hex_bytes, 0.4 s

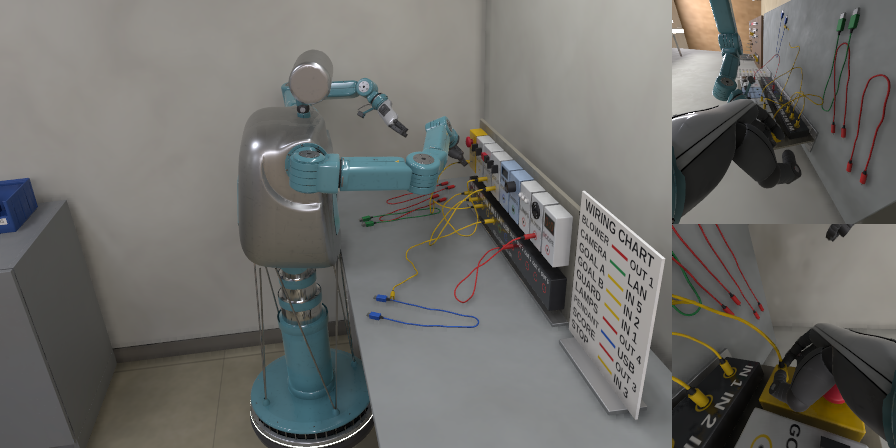R 366 741 1902, 64 77 6, -9 0 100, 2, tips 19 34 106, 18 58 108, 7 45 62. L 194 691 2103, 67 74 6, -8 0 100, 11, tips 18 -28 106, 17 -66 108, 7 -43 74. Base. Camera 921, -4 44 90, 100 9 0

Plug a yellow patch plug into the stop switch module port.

7D27EB834800800800FEA800800800800800800800800800800800800800800800E1D800800800800800800800800800800800800
